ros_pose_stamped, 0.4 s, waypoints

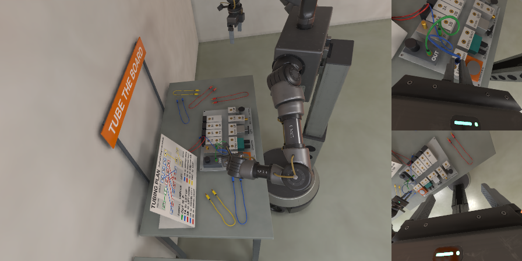R 381 -67 1403, 0 0 -100, 0 -100 0, 110. L 263 412 992, 35 -61 -72, -85 -53 3, 12. Base. Camera -26 1034 2083, 39 -51 -77, -89 -41 -18
right_pose: {position: {x: 0.3807, y: -0.0670, z: 1.4026}, orientation: {x: 1.000, y: 0.000, z: 0.000, w: 0.000}}
right_gripper: {position: 0.1100}
left_pose: {position: {x: 0.2627, y: 0.4124, z: 0.9924}, orientation: {x: 0.812, y: -0.445, z: 0.322, w: 0.196}}
left_gripper: {position: 0.0115}
base: {forward: 0.0000, left: 0.0000, turn_left: 0.000}

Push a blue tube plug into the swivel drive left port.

right_pose: {position: {x: 0.3810, y: -0.0667, z: 1.4025}, orientation: {x: 1.000, y: 0.000, z: 0.000, w: 0.000}}
left_pose: {position: {x: 0.2606, y: 0.4071, z: 0.9479}, orientation: {x: 0.834, y: -0.428, z: 0.310, w: 0.159}}
left_gripper: {position: 0.0000}
